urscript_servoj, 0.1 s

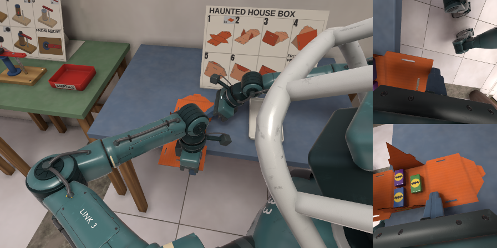R joints 89 36 -103 95 -94 36 3, 554 -42 17, 36 54 -76, 84 -54 1, 0. L joints 86 30 -92 113 87 -90 -40, 374 80 10, -5 3 -100, -84 54 5, 0. Torso joints 257. Base. Camera 30 215 627, 63 -22 -74, -37 -93 -3
servoj([1.5554, 0.6276, -1.7940, 1.6518, -1.6487, 0.6313, 0.0548]) # right
rq_move(255) # right
servoj([1.4944, 0.5314, -1.6008, 1.9733, 1.5263, -1.5682, -0.7012]) # left
rq_move(255) # left
set_torso([0.257])
set_base([0.000, 0.000, 0.0000])

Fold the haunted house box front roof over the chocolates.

servoj([1.5500, 0.6223, -1.7976, 1.6466, -1.6455, 0.6330, 0.0524]) # right
servoj([1.5012, 0.5267, -1.5934, 1.9653, 1.5298, -1.5704, -0.7040]) # left
rq_move(254) # left
set_base([0.000, 0.000, -0.0003])
